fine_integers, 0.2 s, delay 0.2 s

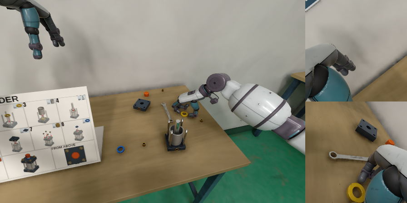R 753 -236 852, 0 0 -100, 49 87 0, 27, tips 24 25 136, 24 91 137, 9 54 89. L 741 306 1233, 0 0 -100, -100 0 0, 119, tips 21 14 152, 30 -130 154, 6 -130 154. Base. Camera 234 -8 1363, 79 -7 -61, -9 -100 0
75339,-23603,85210,-8029,-30362,16,2655,2399,2534,13616,2439,9054,13685,856,5405,8927,74129,30622,123325,22203,-22202,1,11900,2135,1351,15194,2995,-12958,15361,580,-13009,15449,0,0,0

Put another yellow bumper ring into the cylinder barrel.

75152,-23573,85278,-8026,-30355,40,1681,2407,3304,13176,2557,8363,13331,851,5395,8419,74127,30617,123342,22203,-22201,-4,11900,2135,1350,15194,2995,-12958,15361,580,-13009,15449,-15,-5,2
